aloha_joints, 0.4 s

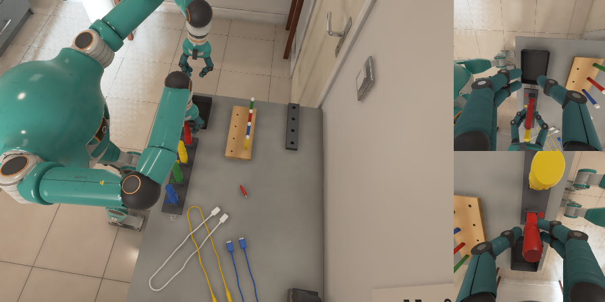R joints 129 34 -72 96 101 -95 -99, 440 60 114, 0 0 -100, -99 -17 0, 25, tips 0 -21 145, 12 20 146, -12 23 147. L joints 129 85 -71 110 -61 106 59, 435 249 196, -12 0 -99, 99 0 -12, 24, tips 0 21 146, 12 -20 146, -12 -20 146. Torso joints 332. Base. Camera 639 -433 948, -6 46 -89, 99 15 2
[2.250, 1.477, -1.238, 1.917, -1.072, 1.846, 1.032, 0.19, 0.000, 0.021, 0.146, 0.012, -0.020, 0.146, -0.012, -0.020, 0.146, 2.247, 0.599, -1.251, 1.676, 1.766, -1.653, -1.727, 0.20, 0.000, -0.021, 0.145, 0.012, 0.020, 0.146, -0.012, 0.023, 0.147, 0.332, 0.000, 0.000, 0.000]

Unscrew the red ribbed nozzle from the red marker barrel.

[2.252, 1.477, -1.237, 1.916, -1.071, 1.848, 1.032, 0.20, 0.000, 0.022, 0.146, 0.012, -0.021, 0.147, -0.012, -0.021, 0.147, 2.297, 0.619, -1.312, 1.685, 1.809, -1.603, -0.840, 0.23, 0.000, -0.024, 0.145, 0.012, 0.022, 0.147, -0.012, 0.023, 0.147, 0.331, 0.000, 0.000, 0.000]
